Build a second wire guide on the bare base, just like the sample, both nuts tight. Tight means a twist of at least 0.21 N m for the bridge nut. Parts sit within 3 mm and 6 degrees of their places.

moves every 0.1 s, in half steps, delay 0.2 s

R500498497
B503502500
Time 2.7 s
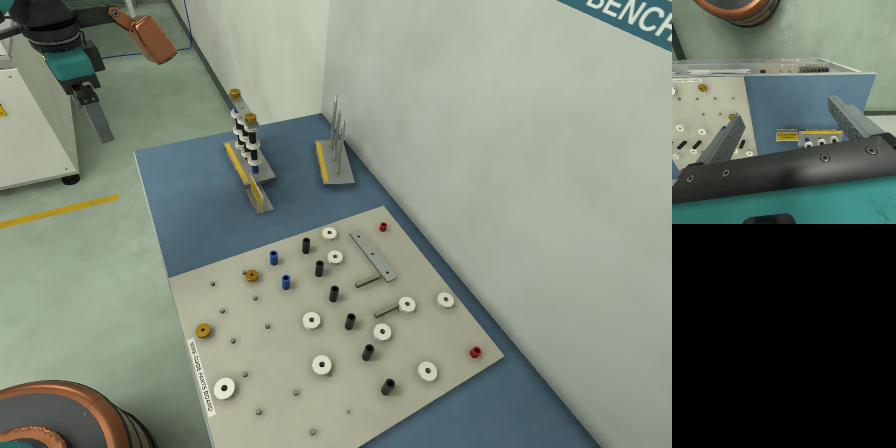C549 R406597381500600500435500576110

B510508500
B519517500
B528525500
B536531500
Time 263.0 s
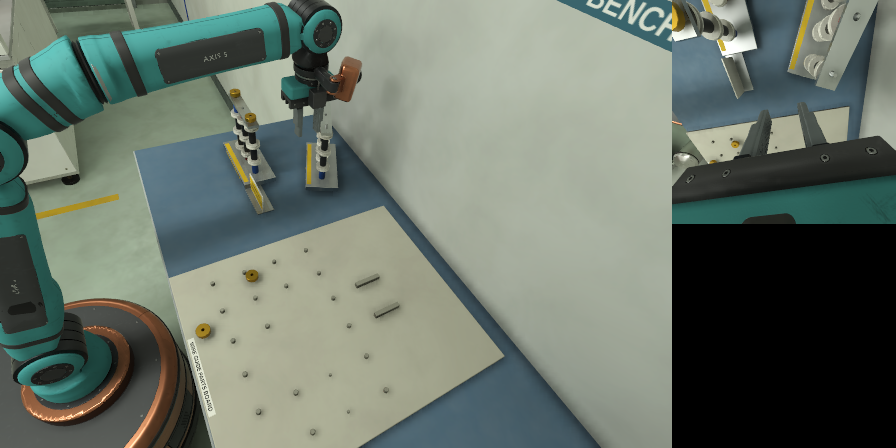C549 R495622421499600500584500554036

R460528390498448499500
R461536391500448500500
R460544395500448500500
R460550395500448500500
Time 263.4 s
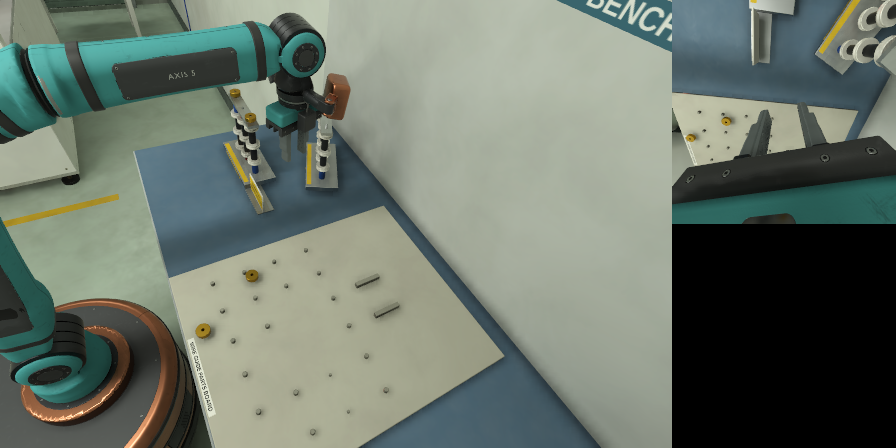C549 R489626404500600500565500576036

R460558398500448500500
R461564399500448500503
R462568398499446498500
R462570398499446498500
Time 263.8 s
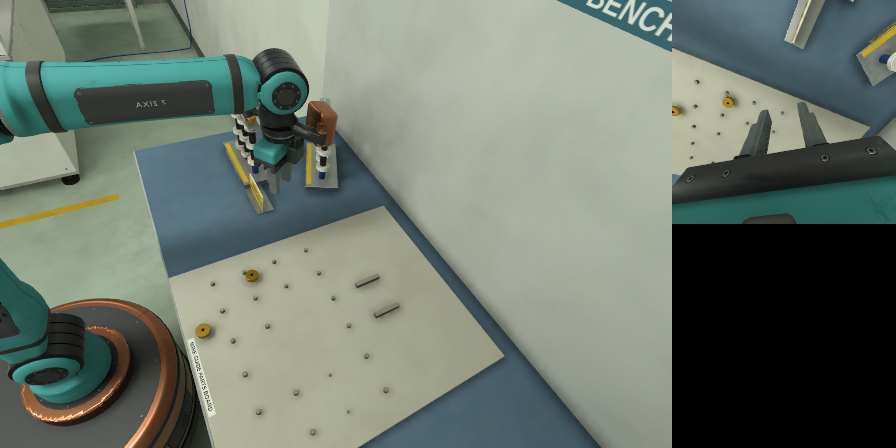C549 R483635387500600501540500591037

R461572397497448499500
R460576397498450500500
R461578399498456500500
R464574405500464500500
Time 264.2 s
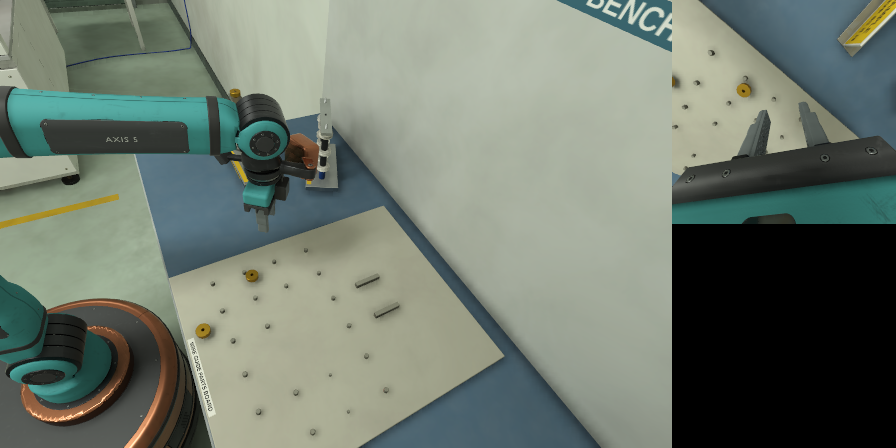C549 R478647371500600500512500599039

R471562425500476500500
R478544446
R487526470
hold
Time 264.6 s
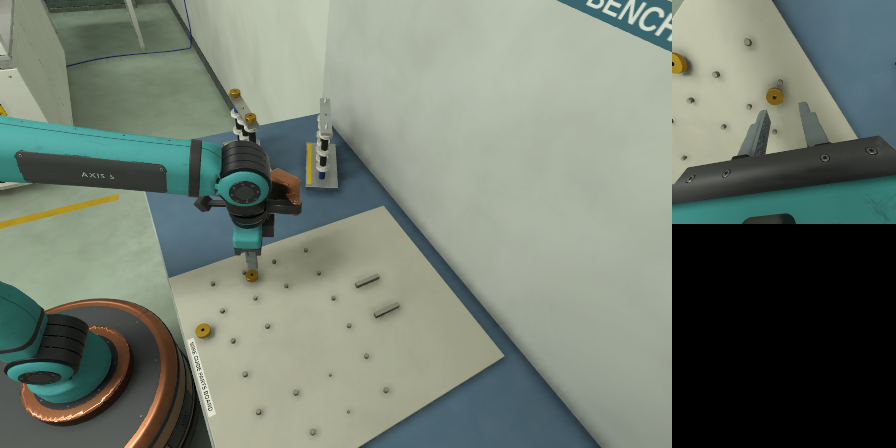C549 R472659356500600500492499600039

hold
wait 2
R498506500
R496518500
R496536500
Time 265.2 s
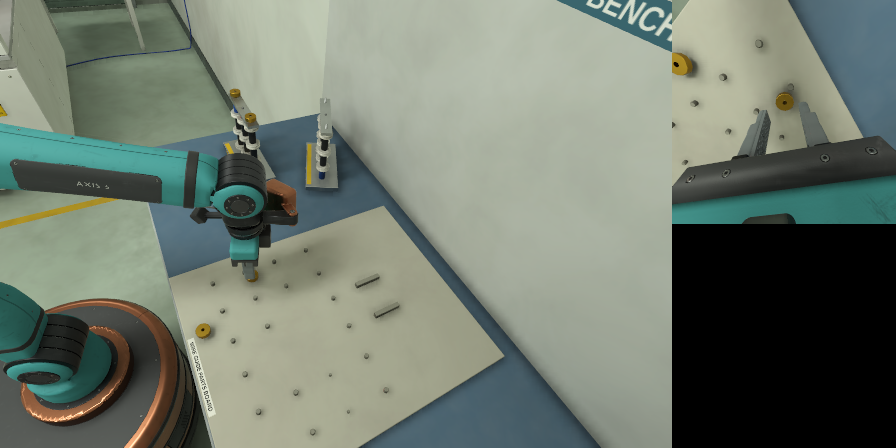C549 R472661354500600500492500600039

R496546500
R496546500
R496538500
R498526500
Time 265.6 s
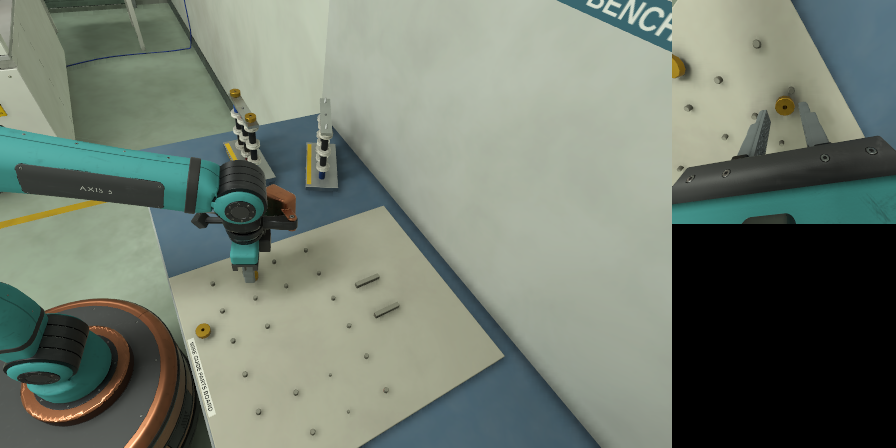C549 R471667354500600500492500600039

R498516500
hold
hold
hold
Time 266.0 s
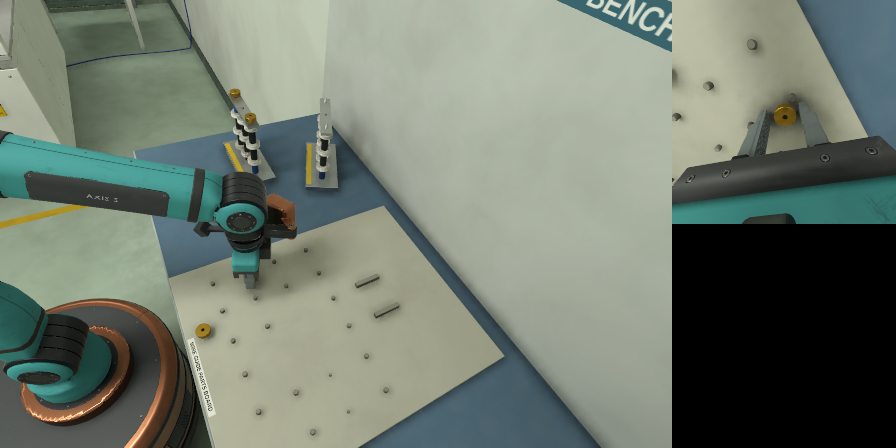C549 R471671354500600500492500600039

R498498500500500500461
hold
hold
hold
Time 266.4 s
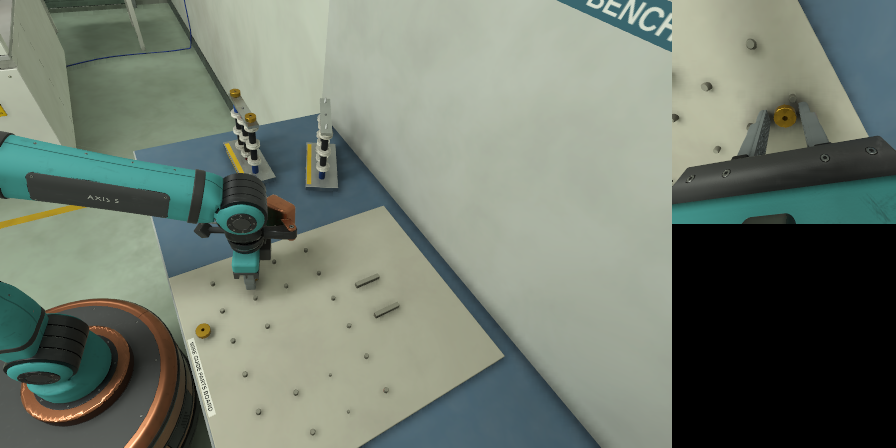C549 R471671354500600500492500600033

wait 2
R498484500
R498468502
R501446514500492498500
R507430528500484500500
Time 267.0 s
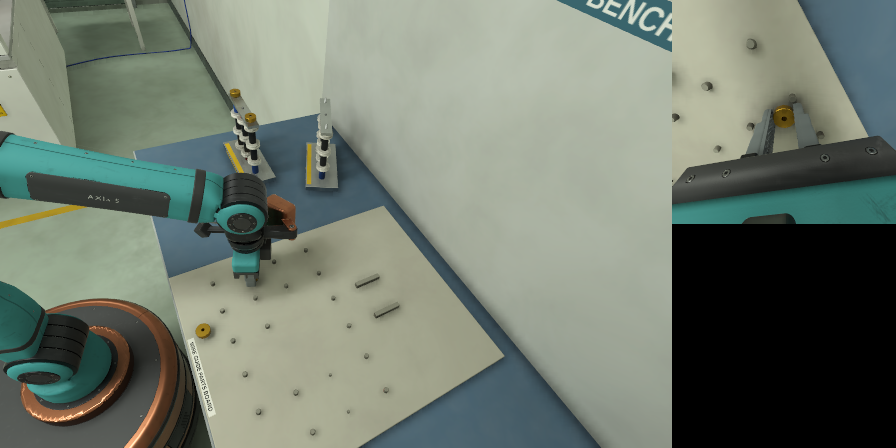C549 R471671354499600500492500600025

R514430553500472500500
R520436575500462500500
R526444590500456500500
R526448597500452500500
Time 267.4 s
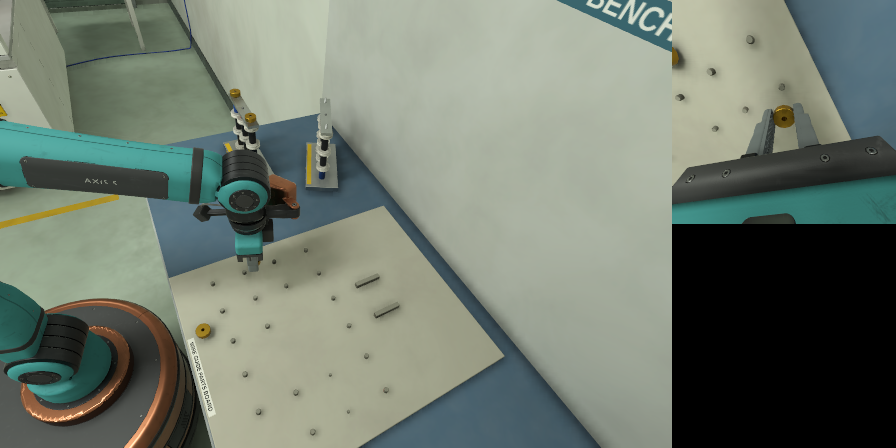C549 R473661359500600500482500598025

R529448598502450500500
R528450600502448501500
R528448602502448501500
R526450602502448501500
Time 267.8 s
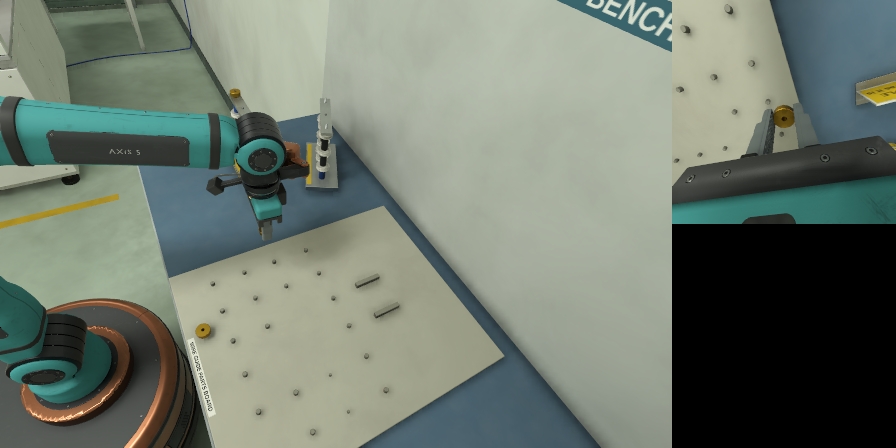C549 R478652376500600499454501589025

R527450601502448501500
R527450600502448501500
R528448600500448500500
R529448600501450499500
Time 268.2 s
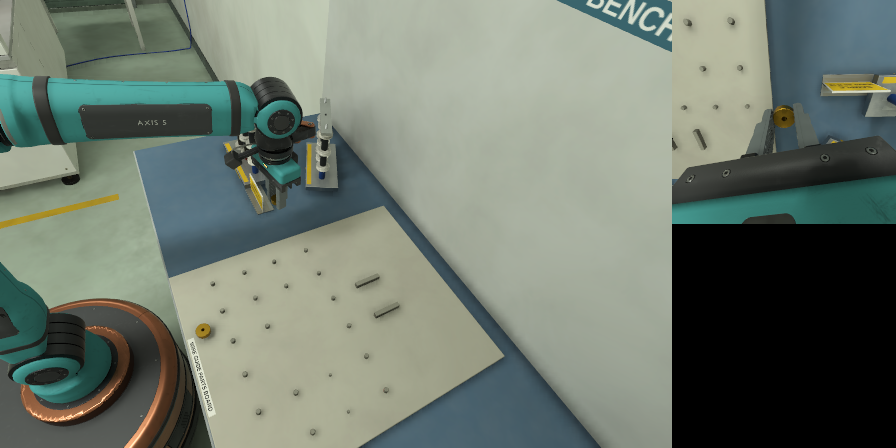C549 R482645391500600499433500574025

R527448599501450499500
R527450600502450499500
R527450601501448502500
R530450601501448502500
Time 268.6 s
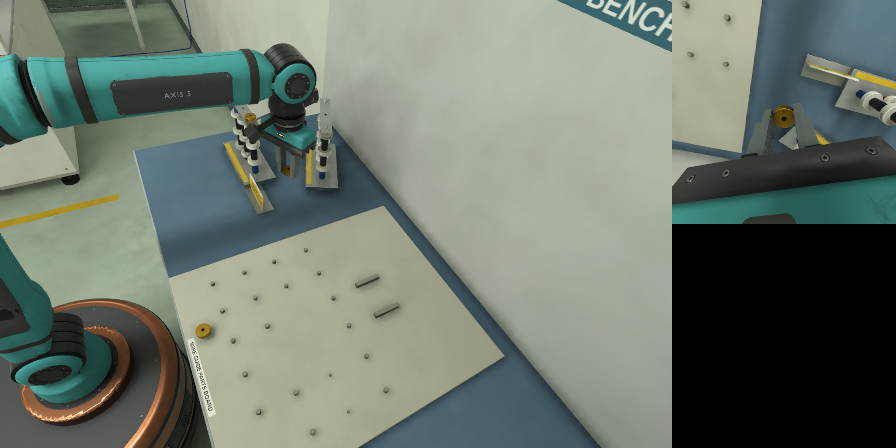C549 R488636409500600500413500550025

R528450600501448502500
R527450599500448500500
R527448601502448499500
R529450600502448499500
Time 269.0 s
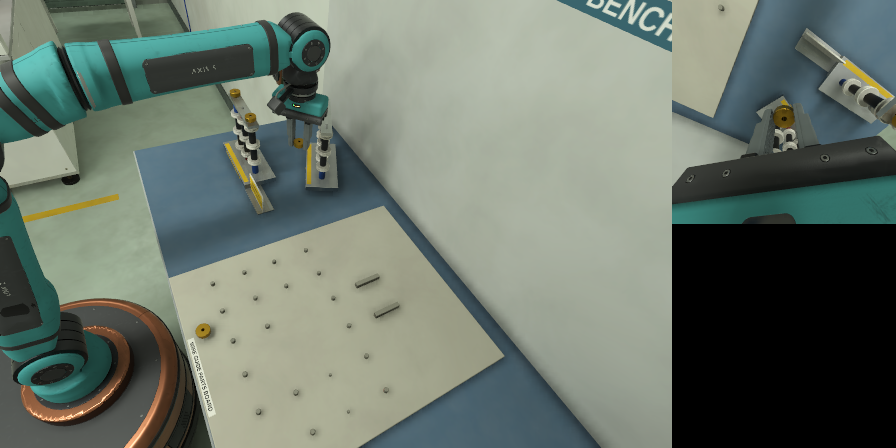C549 R492629423500600500404500526025

R530450602502450500500
R531454605500450500500
R532462615500452500500
R536474624500456500500
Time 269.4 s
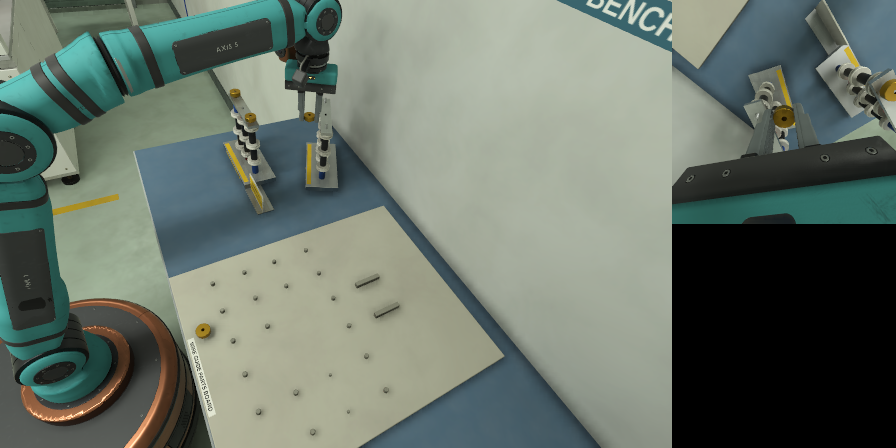C549 R497622439500600500400500498025

R535492624500466500500
R533510615500476500500
R524520589
R517522560
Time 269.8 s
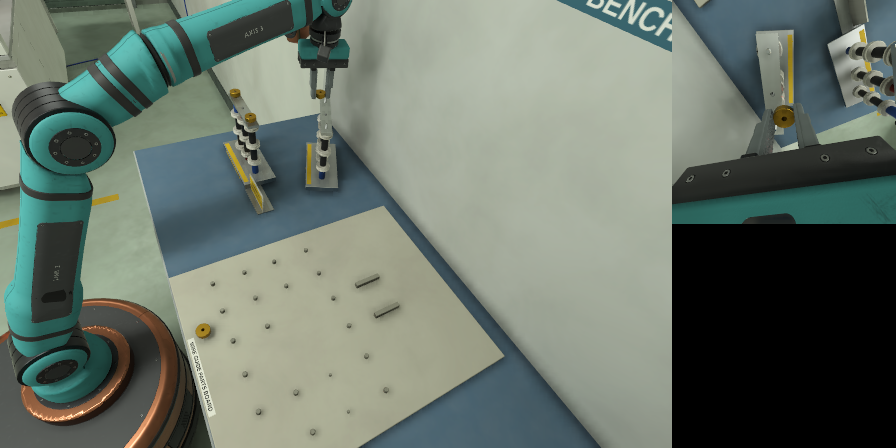C549 R503618460500600499404500474025

R507514531
R503506513
hold
hold
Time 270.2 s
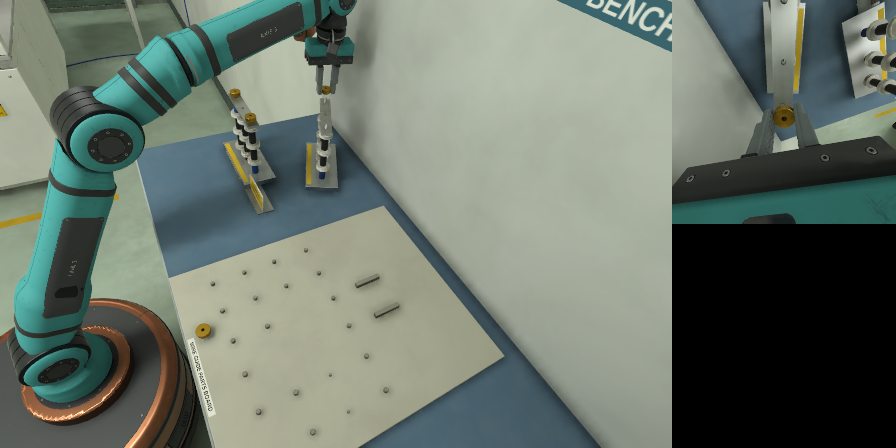C549 R506621468500600500404500471025

hold
R498498499
R498498499
R499506498
R499516498
R499522498
